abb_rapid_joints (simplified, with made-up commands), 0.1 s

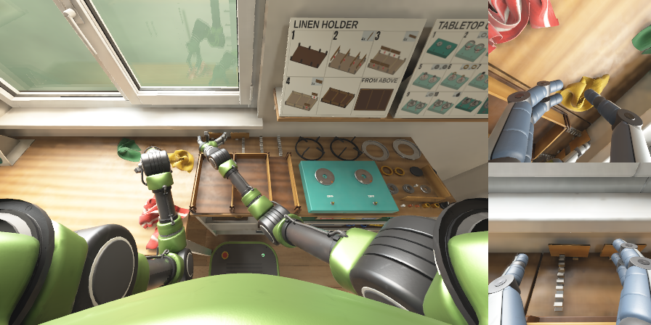R joints -39 21 75 8 -27 92, 688 173 895, 92 0 -39, 3 -100 9, 126, tips 0 -74 145, 12 72 146, -12 72 147. L joints 12 -5 133 -23 -77 -158, 475 363 931, 20 16 -97, 75 61 26, 32, tips 0 31 146, 12 -18 147, -12 -18 146. Torso joints 583. Base. Head 0 58. Camera 102 1 1574, 53 0 -85, 0 -100 0
T_ROB_R: MoveAbsJ [-38.9,21.4,74.7,8.2,-26.8,92.5], v10, fine, tool0;
T_ROB_R: g_MoveTo 126.1;
T_ROB_R: Set_thumb [0.0,-73.6,145.3];
T_ROB_R: Set_index [11.5,72.0,146.4];
T_ROB_R: Set_middle [-11.5,72.0,146.7];
T_ROB_L: MoveAbsJ [11.8,-4.5,132.5,-22.7,-77.1,-158.3], v10, fine, tool0;
T_ROB_L: g_MoveTo 31.9;
T_ROB_L: Set_thumb [0.0,30.9,145.5];
T_ROB_L: Set_index [11.5,-18.3,146.7];
T_ROB_L: Set_middle [-11.5,-17.9,146.5];
Set_torso [582.8];
Set_base [0.0,0.0,0.0];
Set_head [-0.1,58.0];

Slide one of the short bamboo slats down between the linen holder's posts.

T_ROB_R: MoveAbsJ [-38.9,21.4,74.8,8.2,-26.9,92.5], v200, fine, tool0;
T_ROB_R: g_MoveTo 125.7;
T_ROB_R: Set_index [11.5,72.2,146.8];
T_ROB_R: Set_middle [-11.5,72.4,146.5];
T_ROB_L: MoveAbsJ [11.8,-4.5,132.6,-22.7,-77.2,-158.3], v200, fine, tool0;
T_ROB_L: g_MoveTo 31.5;
T_ROB_L: Set_thumb [0.0,31.5,145.7];
T_ROB_L: Set_index [11.5,-19.0,146.8];
T_ROB_L: Set_middle [-11.5,-17.8,146.5];
Set_torso [557.2];
Set_base [0.1,0.0,0.0];
